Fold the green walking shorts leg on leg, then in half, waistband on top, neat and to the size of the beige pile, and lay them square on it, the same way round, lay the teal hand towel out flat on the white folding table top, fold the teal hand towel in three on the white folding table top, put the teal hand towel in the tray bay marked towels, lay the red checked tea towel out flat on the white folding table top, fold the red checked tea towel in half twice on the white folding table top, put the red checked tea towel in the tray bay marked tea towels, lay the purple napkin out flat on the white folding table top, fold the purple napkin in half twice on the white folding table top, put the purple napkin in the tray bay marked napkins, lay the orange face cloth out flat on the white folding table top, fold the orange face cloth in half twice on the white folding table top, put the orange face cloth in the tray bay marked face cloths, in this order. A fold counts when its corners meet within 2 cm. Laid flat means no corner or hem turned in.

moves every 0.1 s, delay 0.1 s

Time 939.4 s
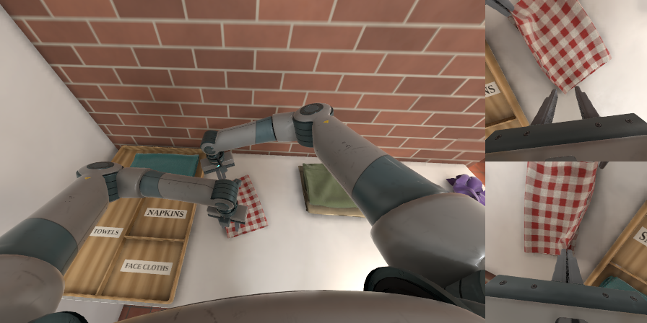C551 R475679362507600502405507470003e547579344 L486680309501600500598499480047e401604313 E493551

R509492500 L498507502500476499500
R510492500 L498508501500477499500
R510492499 L498509503501477499500
R509492499 L498509502501477499500
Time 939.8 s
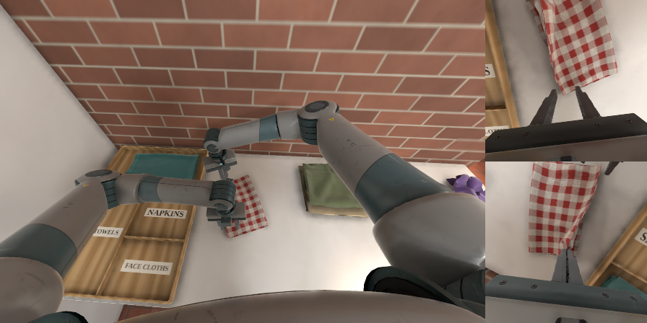C551 R478677362507600502405507470003e551577344 L485682310502600500600498509047e399610308 E493551

R507493499 L498508502501480499503
R506495500 L498506501500484499500
L498504501500490499495
hold
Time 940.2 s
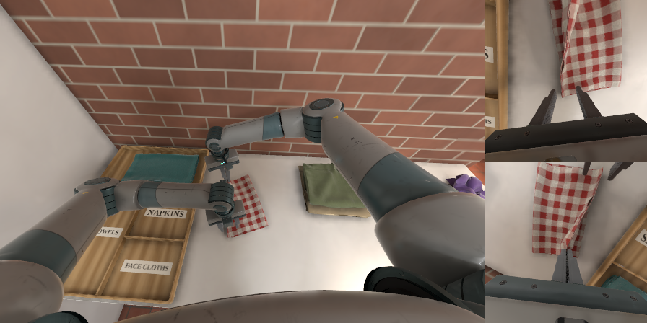C551 R480675362507600502405507470003e552576345 L484685310503600501596497527050e398613306 E493551

L500500500
hold
hold
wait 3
L501507499e501500501
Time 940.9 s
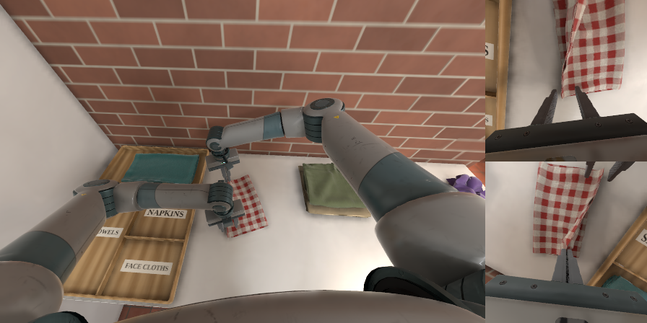C551 R480675362507600502405507470003e553576345 L484685311504600501595496530045e397614305 E493551

L501515499
L502522499
L502524499500500500493
L502518499
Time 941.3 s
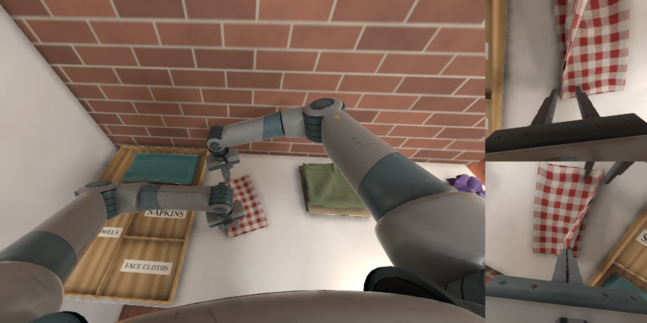C551 R480675362507600502405507470003e553576345 L484689311504600501595496530045e398614304 E493551

L501511499
hold
hold
hold
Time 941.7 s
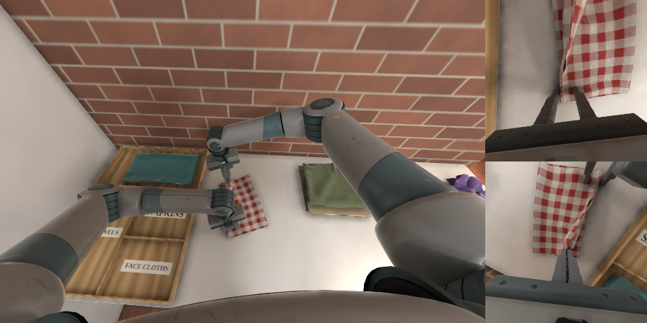C551 R480675362507600502405507470003e553576345 L485693311504600501595496530038e398617303 E493551

L501500499500500500490
L500500499
hold
hold
hold
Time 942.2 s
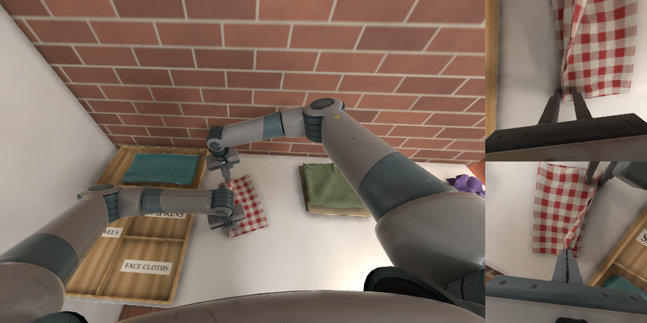C551 R480675362507600502405507470003e553576345 L484694311504600501595496530028e398617303 E493551

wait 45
L500499499500500500490
hold
L499498498
L500498498500500500497
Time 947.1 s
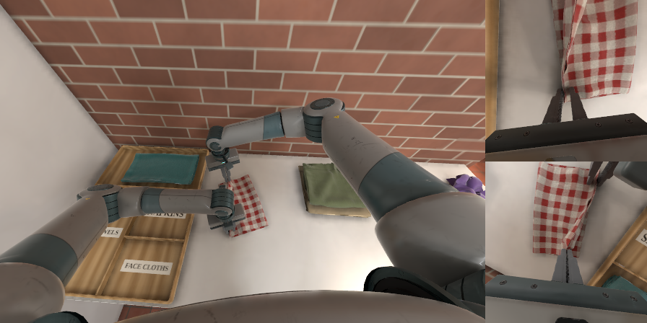C551 R480675362507600502405507470003e553576345 L484694310504600501595496530018e398617303 E493551

hold
L500499499
L500500499500500500492
hold
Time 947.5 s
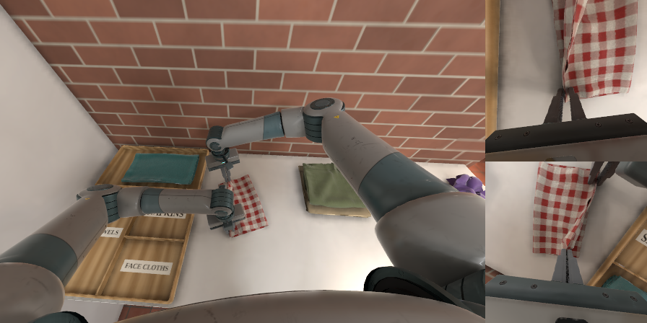C551 R480675362507600502405507470003e553576345 L484693310504600501595496530005e398617303 E493551

L500499500501500500495
L500497500
L501494500
L503489501
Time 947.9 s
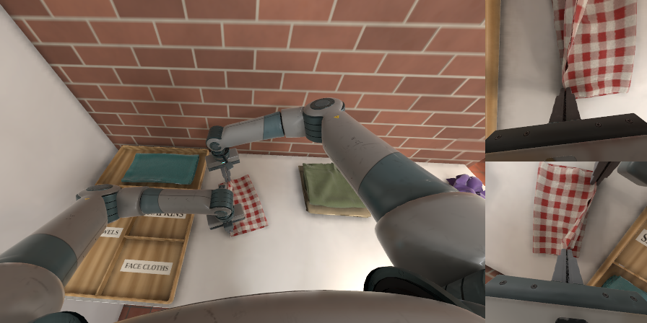C551 R480675362507600502405507470003e553576345 L484693310504600501595496530003e398617303 E493551

L506484502
L508482502
L509483502
L507488501
